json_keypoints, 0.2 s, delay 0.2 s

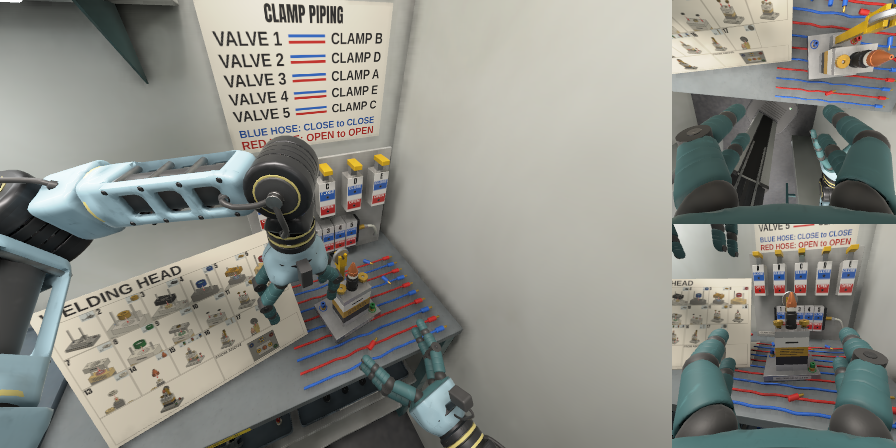R 358 -65 1011, 77 64 7, 64 -77 0, 112, tips 19 -66 131, 19 66 131, -19 66 131, -19 -66 131. L 355 109 1141, 4 4 -100, 58 -81 0, 80, tips 19 48 131, 19 -48 131, -19 -48 131, -19 48 131. Base. Camera 137 13 1474, 77 12 -62, 16 -99 0
{"right": {"points": [265.7, -141.8, 1003.0, 315.3, -14.5, 1011.2, 399.8, -115.4, 1011.1], "thumb": [18.6, -65.9, 131.1], "index": [18.6, 65.8, 131.2], "middle": [-18.6, 65.8, 131.2], "ring": [-18.6, -65.8, 131.2]}, "left": {"points": [349.5, 104.2, 1260.3, 384.0, 67.9, 1140.3, 325.5, 149.3, 1140.7], "thumb": [18.5, 48.3, 130.9], "index": [18.6, -48.1, 131.1], "middle": [-18.6, -48.0, 131.1], "ring": [-18.6, 48.0, 131.0]}, "base": [0.0, 0.0, 0.000]}

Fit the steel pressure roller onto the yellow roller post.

{"done": true}
